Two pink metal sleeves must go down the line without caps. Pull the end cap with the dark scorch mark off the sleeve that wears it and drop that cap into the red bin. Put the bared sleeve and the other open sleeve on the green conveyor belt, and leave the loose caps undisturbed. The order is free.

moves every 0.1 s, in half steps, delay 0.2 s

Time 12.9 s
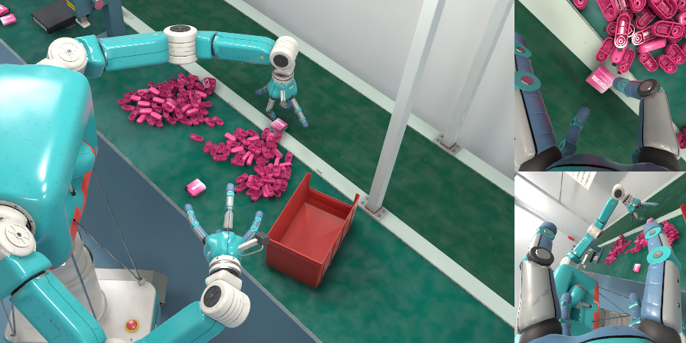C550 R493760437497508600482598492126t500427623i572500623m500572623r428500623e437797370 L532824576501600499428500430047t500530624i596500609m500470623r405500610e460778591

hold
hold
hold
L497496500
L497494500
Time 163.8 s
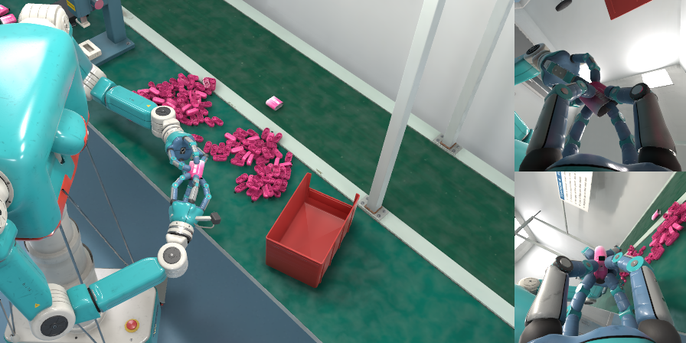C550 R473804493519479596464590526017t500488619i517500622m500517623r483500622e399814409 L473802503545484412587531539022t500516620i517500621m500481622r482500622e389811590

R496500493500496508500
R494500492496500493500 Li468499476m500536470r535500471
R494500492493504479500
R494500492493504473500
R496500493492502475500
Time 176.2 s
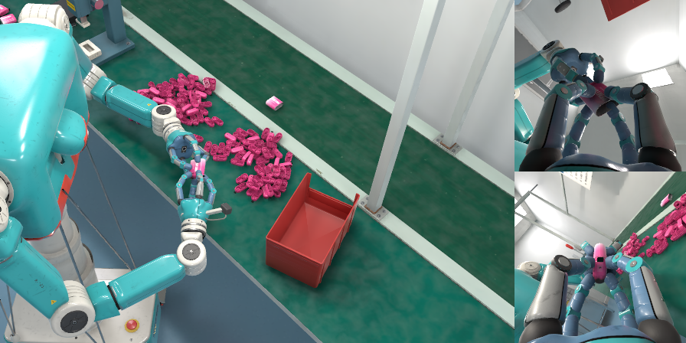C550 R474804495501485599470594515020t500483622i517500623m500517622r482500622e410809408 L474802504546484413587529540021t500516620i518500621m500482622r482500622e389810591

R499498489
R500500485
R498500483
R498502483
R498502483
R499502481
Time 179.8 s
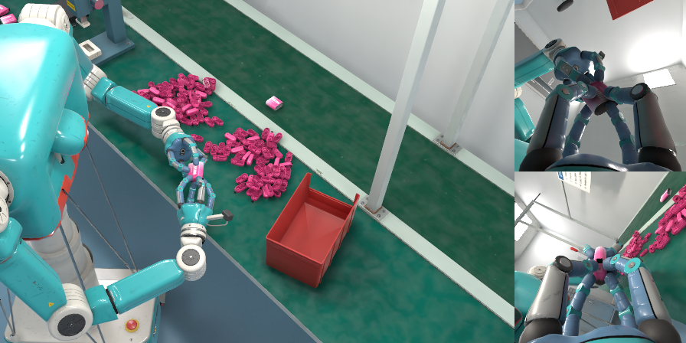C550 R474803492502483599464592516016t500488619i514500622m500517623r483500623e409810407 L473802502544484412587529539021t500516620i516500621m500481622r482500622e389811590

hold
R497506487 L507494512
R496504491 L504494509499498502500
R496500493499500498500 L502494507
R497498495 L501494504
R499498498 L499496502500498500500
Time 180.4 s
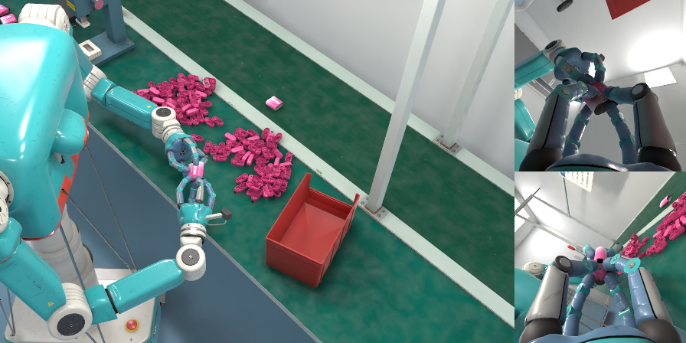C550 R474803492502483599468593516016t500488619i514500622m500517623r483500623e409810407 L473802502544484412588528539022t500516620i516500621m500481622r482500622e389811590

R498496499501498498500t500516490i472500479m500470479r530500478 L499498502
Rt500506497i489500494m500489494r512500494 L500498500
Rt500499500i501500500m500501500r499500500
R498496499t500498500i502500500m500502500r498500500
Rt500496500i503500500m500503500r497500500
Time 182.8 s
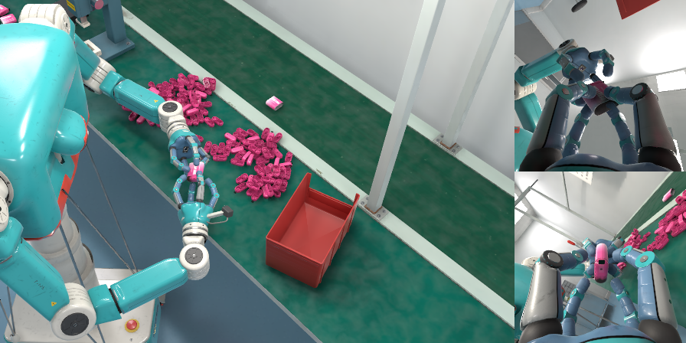C550 R474803492496486599469594512046t500470623i530500623m500530623r470500623e412808406 L473802502533490406592527529021t500516620i516500621m500481622r482500622e397807595

R498496506492488498500t500508497i488500495m500488496r513500495 L504494499514528504500
R498496506492488498500t500498501i503500501m500503501r497500501 L504494501514528504500
R498496506494488500500r496500501 L504494501514528504500
R500494506494488500500 L502494499514526504500
R500494506494488498500m500503501 L502496499512522503500
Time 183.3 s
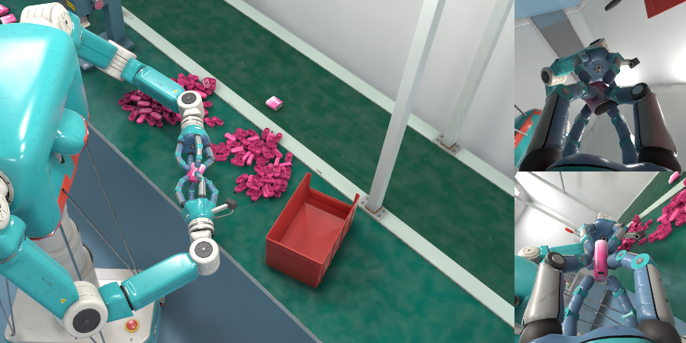C550 R473804493483494598469595501030t500478621i520500621m500521621r480500621e419805406 L474802502508503400595529509021t500516620i516500621m500481622r482500622e413799600

R501496504496492499500 L502496499508518502500
R501494504498494499500 L501494498506512502500
R499494504498496499500 L498496499504508501500
R498496501498498499500
L500496500
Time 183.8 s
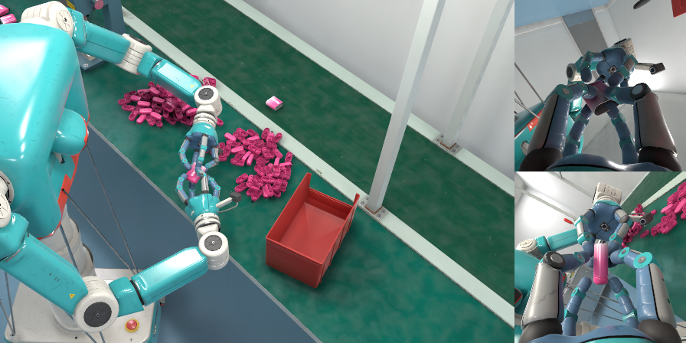C550 R473804494474498597469595494040t500473623i526500623m500526623r474500623e424801407 L475802502489512401595532493021t500516620i516500621m500481622r482500622e424793600

hold
hold
L498496499
R501498498500502500500t500504500i497500500m500497500r504500500
Rt500512500i489500500m500489500r512500500
Rt500512500i489500500
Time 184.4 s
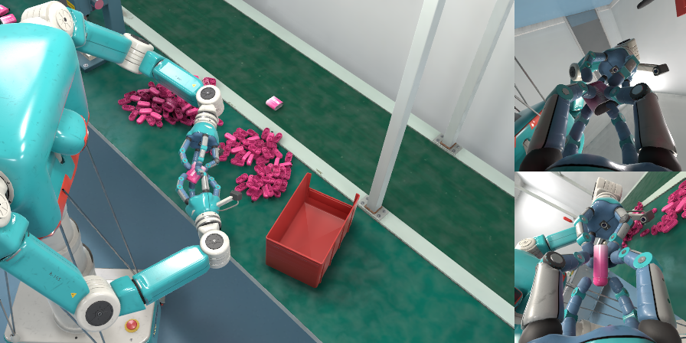C550 R473804494474499596469595493040t500473623i526500623m500526623r474500623e425801407 L475802502487513402594532492021t500516620i516500621m500481622r482500622e424793599

R498496499t500508500i489500500m500489500r511500500 Li468500475r536500471
Rt500504497i493500496m500492496r509500495
Rt500513491i481500488m500480487r522500486
Rt500519487i474500481m500473480r529500479
Rt500517489m500474483r528500481
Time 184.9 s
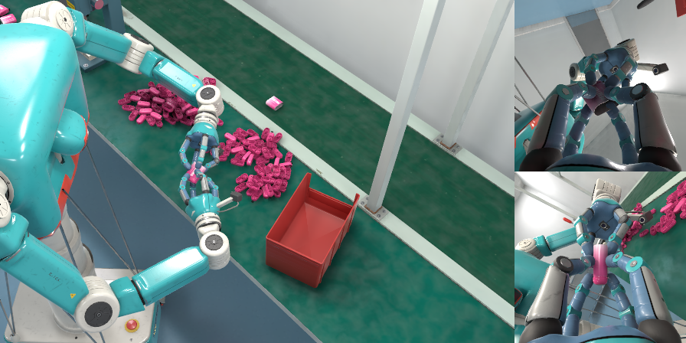C550 R473804494474499597469595493024t500482623i518500623m500519624r481500624e424801407 L475802502488513402594532492021t500516620i516500621m500481622r482500622e424793599

Rt500519488i471500479m500472480r530500479
Rt500521486i468500476m500469477r533500475
R498496499498500499500t500523484i465500472m500466473r535500471
Ri465500471
hold
hold
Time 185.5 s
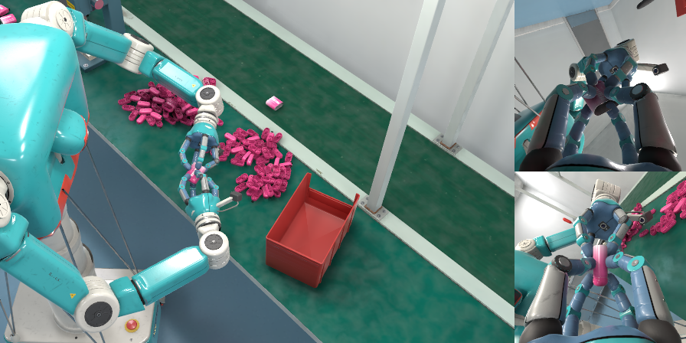C550 R473804494475499597469595493020t500484621i518500622m500517622r482500622e424801407 L475802501488513402595532492021t500516620i516500621m500481622r482500622e424793599

Lt500488493i482500489m500521488r521500488
Lt500501500i499500500m500501500r501500500
Li502500500m500499500r499500500
Lt500502500i503500500m500497500r498500500
R498498499 Lt500503500i504500500m500496500r497500500
Lr498500499
Lr498500499
hold
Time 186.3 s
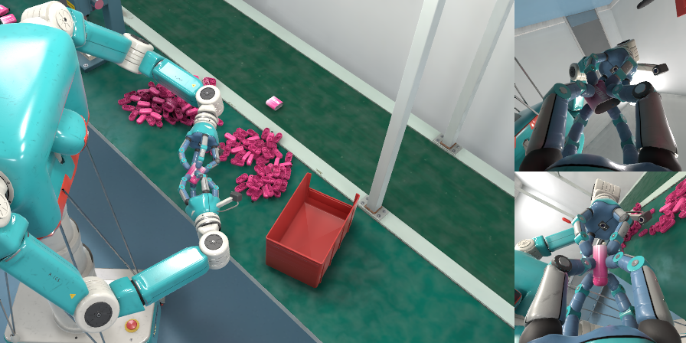C550 R473804494475499597469595492020t500484621i518500622m500517622r482500622e424801407 L475802502488513402594532492029t500520621i519500621m500478622r478500623e424793599

L498498499500496500500i501500500
L496498499498490499500t500500499
L492498498494482498500
L492498498492474498500t500502501i503500501m500498500r498500501
L492498500492470498500
L492498500492470498500t500502502i503500501
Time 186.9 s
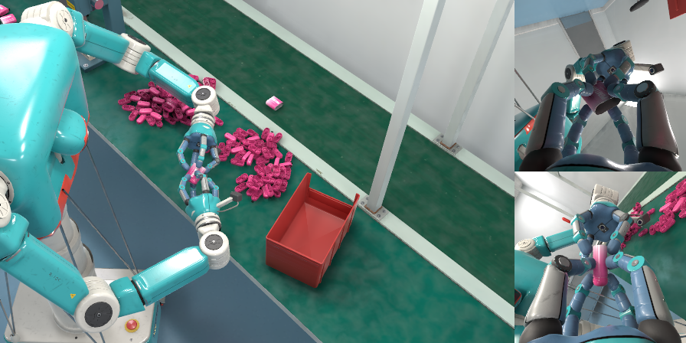C550 R473804494474499597469595492020t500484621i518500622m500517622r482500622e424801407 L474802501495511401595531499031t500521620i521500621m500476623r476500622e421794601

L494498498494474498500t500502501i503500501r498500500
Rt500522485i465500470 L496496499496482499500t500503501i503500501m500499500
L496496499496490499500
Lt500502501
L498496499500498500500
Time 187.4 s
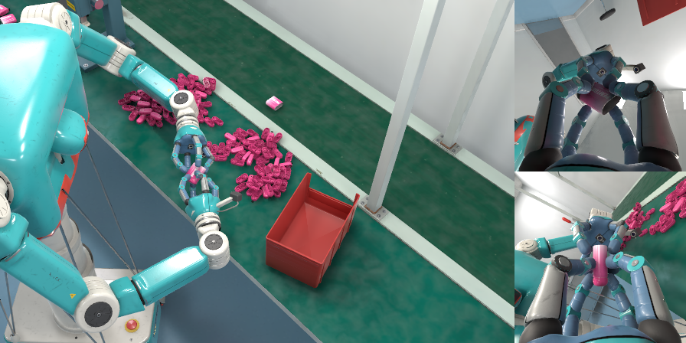C550 R473804494474499597469595492020t500484621i518500622m500517622r482500622e424801407 L474802501519505402593531520036t500524622i525500623m500474623r474500623e410798603

hold
hold
L498498499
Lt500496500i496500500m500503500r503500500
Lt500488500i489500500m500511500r511500500
Lt500488500i489500500r511500500
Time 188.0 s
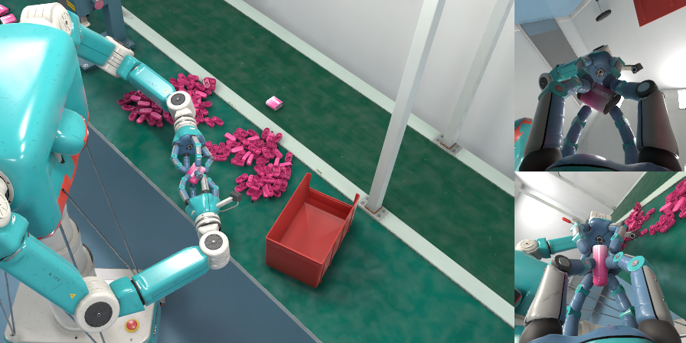C550 R473804494474499597469595492020t500484621i518500622m500517622r482500622e424801407 L474802501522504402593531522039t500527623i526500623m500474623r473500623e409799603

Lt500492500i490500500m500511500r511500500
Lt500493496i490500495m500510495r511500495
Lt500482488i475500483m500525483r526500483
L499496498t500473479i465500469m500536469r537500468
Lt500473480i465500470
Lt500475482r535500471
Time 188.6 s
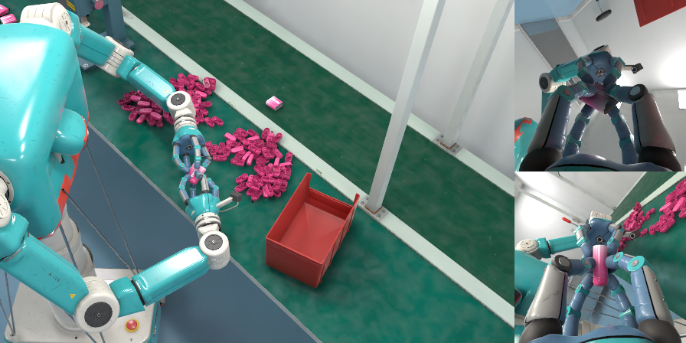C550 R473804494474499597469595492020t500484621i518500622m500517622r482500622e424801407 L473802501522504402593531522023t500518623i517500623m500481623r481500623e409799603

Rt500521486i465500469
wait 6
L499496502
R497498497
L501496504
R497498495 L503494505
R495500495
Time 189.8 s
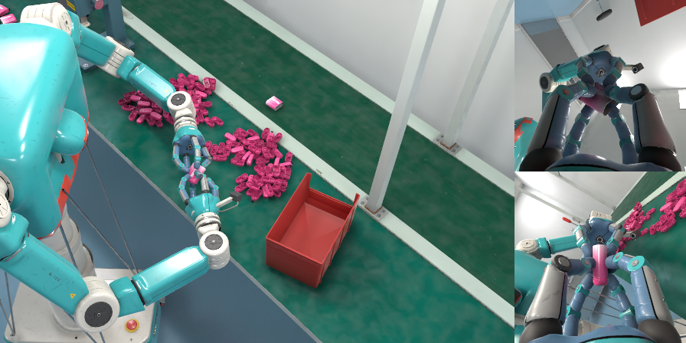C550 R473804494474499597469595492020t500484621i518500622m500517622r482500622e424801407 L473802501521504402593531521022t500517622i517500622m500481622r482500622e409799603

L504494507
R496500493 L506494508
R494502492 L508492510
hold
hold
R494502490
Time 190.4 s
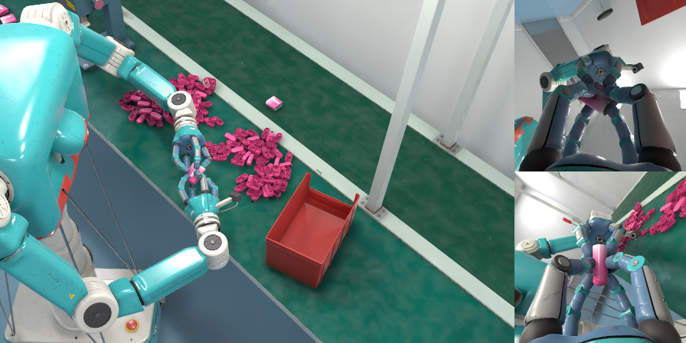C550 R473804494475499597469595493020t500484621i518500622m500517622r482500622e424801407 L473802501520504402593531521022t500517622i517500622m500482622r482500622e409799603

R492504490 L509492513
L511492513
R493504488
L512492516
R491506487t500524483i466500472
R492506485 L514490518
R490506485
hold
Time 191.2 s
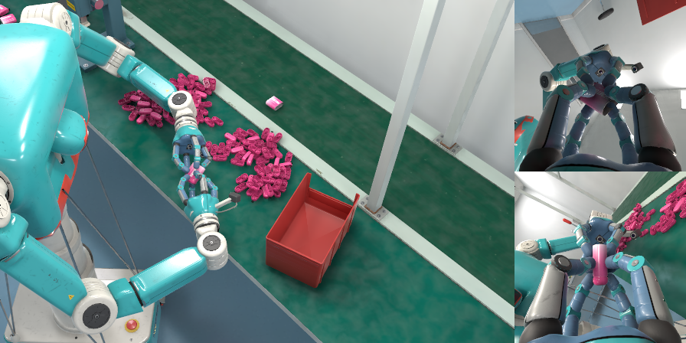C550 R473804494476499597469595494020t500484621i518500622m500517622r482500622e423802406 L473802501520504402593531520021t500517622i517500622m500482622r482500622e409799603

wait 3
R490508485 L515490521
R490508483
L517490521
R489510480
L518490524
L518488524
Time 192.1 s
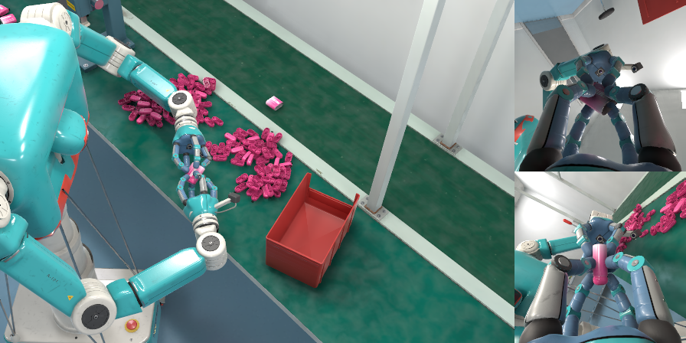C550 R473804494476498597469595494020t500484621i518500622m500517622r482500622e423802406 L473802501519504402593531519021t500516622i517500622m500482622r482500622e410799603

R489510480
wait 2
L520488526
R487512478
L522488527
hold
R487512478496492499500 L523488529
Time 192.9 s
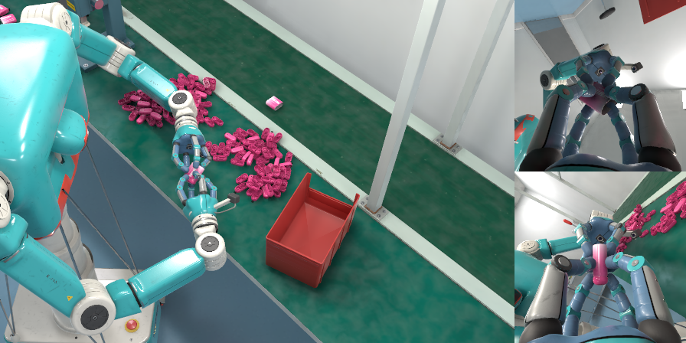C550 R472804493476498597469595495020t500484621i518500622m500517622r482500622e422802406 L473802501518505402593531519021t500516622i517500622m500482622r482500623e410798603

R487512478494490498500
R487512478494490498500
R487512478494490498500
R487512478497492495500
R485512477502496494500
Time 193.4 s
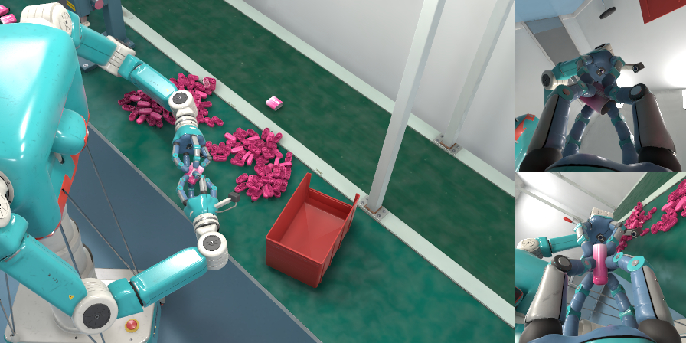C550 R472804493474499597469595493020t500484621i518500622m500517622r482500622e423802406 L473802501518505402593531519021t500516622i517500622m500482622r482500622e410798603

R486514475505500497500
R486512475504504499500
R486512475499506502500
R485512477495502505500
R487512478490498506500
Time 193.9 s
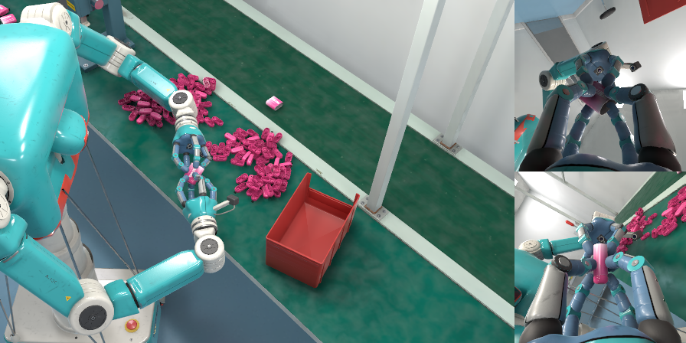C550 R472804493479495598470595499019t500485620i518500622m500517622r483500622e421803407 L473802501518505402593531519021t500516621i517500622m500482622r482500623e410798603

R489512478488492505500
R489512480489488501500
R489512480492486500500
R487512480496490499500 L522486527
R487512480499494498500
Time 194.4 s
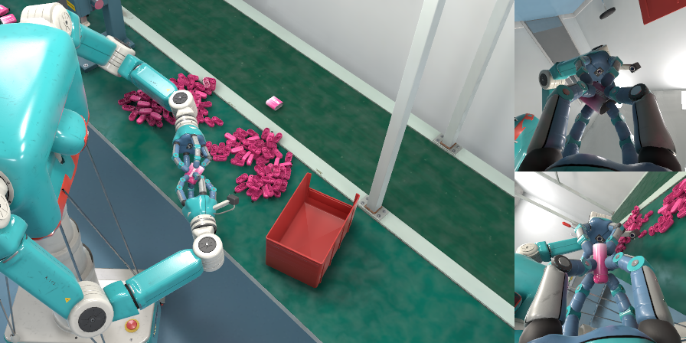C550 R472804493478499598468594494019t500485620i517500622m500518622r483500622e421803405 L473802501518504402593532519021t500516621i517500622m500481623r482500623e410798603

R485514479499494498500
hold
R487512480
hold
hold
hold
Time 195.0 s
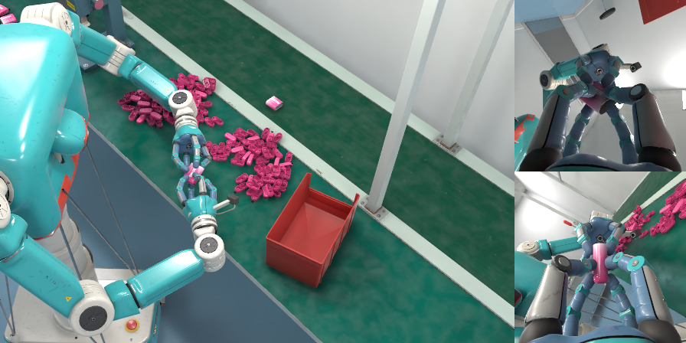C550 R472804493477498597469595495019t500485620i517500622m500518622r483500622e422803406 L473802501518505402593531519021t500516621i517500622m500481623r482500623e410798603

R485514477 L524486527
hold
L526486528
R485514477 L525486530
hold
R483514477 L527486530
L527484530
R484516475
hold
L525486530
R488504491 L511490513t500489492r518500485
R495498497t500519487i470500477m500469475r532500475 Lt500487492i476500481m500523482r521500484
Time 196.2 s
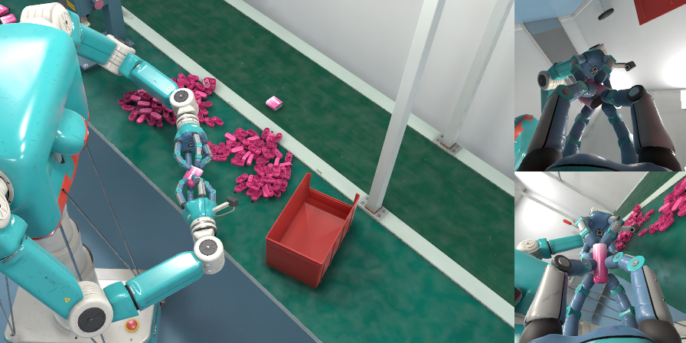C550 R472805491477498597469595494019t500485620i517500622m500518622r483500622e421803404 L475801503520505402593531521010t500505615i517500622m500482622r495500615e410798604

Rt500514492i477500485m500475483r526500483 L499496502
Lt500509508i507500507m500492507r491500508
R498496499 Lm500493507r492500508
Lt500507506i507500504m500494505r492500506
Lt500493496i486500492m500513493r512500493
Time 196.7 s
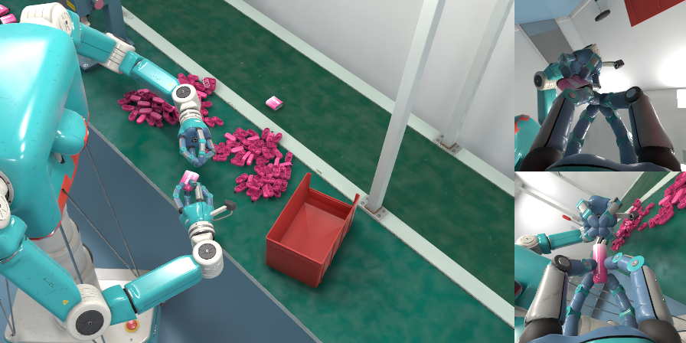C550 R470806490475499597469595493019t500485620i516500621m500518622r482500622e420803403 L477800505522504402593531522000t500506617i507500619m500493618r494500617e410797605

L500496500t500500501i501500501m500499501r499500501
Lt500494497i491500495m500509495r510500495
Lt500504502i506500503m500495503r495500503
hold
Lt500512502i514500503m500487502r486500503
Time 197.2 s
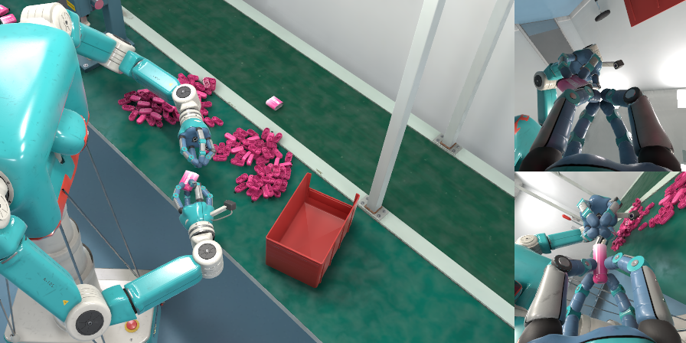C550 R470806489475499597469595493019t500485620i516500621m500518622r482500622e420803403 L477800505522504402593531522005t500510622i508500621m500491621r492500621e410797605

Lt500517501i518500501m500482501r481500501
hold
Li510500500r490500500
hold
Rm499476483
